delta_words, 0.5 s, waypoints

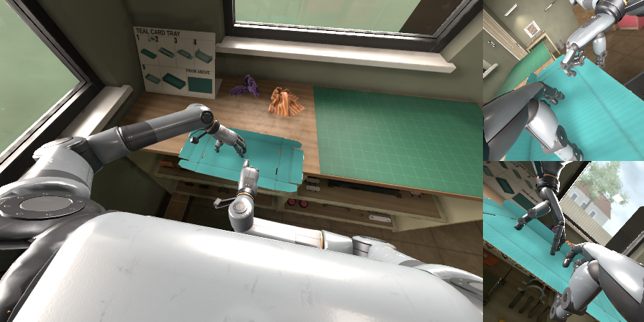R 27 616 291, 12 87 49, 20 -50 84, 30, tips 18 14 108, 27 77 109, 6 44 75, -13 40 67. L -52 606 400, 3 100 -2, -99 3 15, 96, tips 17 11 121, 29 -106 123, 6 -107 124, -18 -107 121. Base. Head 10 60. Camera 1423, 0 86 50, 100 0 0

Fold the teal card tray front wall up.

R up 17 away 5 tipaway 0 close 2t499501499i500500500m500500500r500500500 L left 5 down 19 tipnear 1 ccw 1 tipleft 2 close 10t501498501i500500500m500505502r500500500 B500500500 E499500
